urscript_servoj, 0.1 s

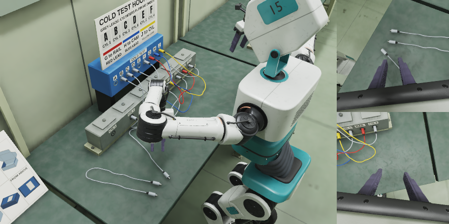R joints 117 74 -88 120 98 -103 59, 401 -348 261, 25 -6 -97, -23 -97 0, 64. L joints 112 53 -119 113 -79 101 7, 344 336 110, -29 33 -90, 75 66 0, 32. Torso joints 306. Base. Camera -230 967 1103, 47 -57 -68, -76 -65 1
servoj([2.0434, 1.2909, -1.5294, 2.0867, 1.7115, -1.8038, 1.0333]) # right
rq_move(127) # right
servoj([1.9588, 0.9264, -2.0793, 1.9759, -1.3776, 1.7628, 0.1209]) # left
rq_move(192) # left
set_torso([0.306])
set_base([0.000, 0.000, 0.0000])

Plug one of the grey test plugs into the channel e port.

servoj([2.0440, 1.2902, -1.5292, 2.0860, 1.7118, -1.8047, 1.0334]) # right
rq_move(126) # right
servoj([1.9480, 0.9543, -2.0992, 1.9473, -1.3415, 1.7506, 0.2216]) # left
rq_move(188) # left
set_base([0.000, 0.000, 0.0003])
